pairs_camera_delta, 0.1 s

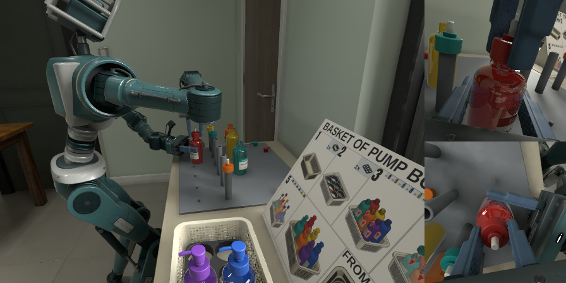R -66 -31 951, 4 94 34, -100 6 -4, 31. L -56 23 966, 91 11 -40, -42 33 -85, 53. Base. Camera 1241, -4 -94 -34

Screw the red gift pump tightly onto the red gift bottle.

R: position x=+0 y=+3 z=+0 rotation rx=+0.0 ry=+0.0 rz=-0.1 grip=-6 | L: position x=+0 y=+0 z=+0 grip=-10
